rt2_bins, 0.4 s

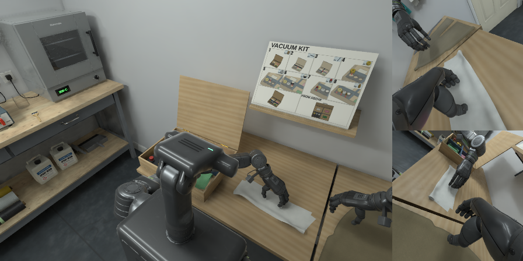R 531 -364 106, 0 0 -100, 20 98 0, 58, tips 15 10 125, 21 83 125, 4 83 125, -12 83 122, -28 86 110. L 512 -105 23, 0 -1 -100, 5 100 -1, 58, tips 15 -10 124, 21 -83 125, 4 -83 125, -12 -84 122, -28 -86 109. Base. Camera -154 -212 903, 63 50 -60, 59 -81 -6

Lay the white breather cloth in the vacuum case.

0 128 128 128 128 128 128 100 128 128 128 128 128 128 128 128 128 128 128 128 128 128 128 128 128 126 128 128 128 102 128 128 128 128 128 128 128 128 128 128 128 128 128 128 128 128 128 128
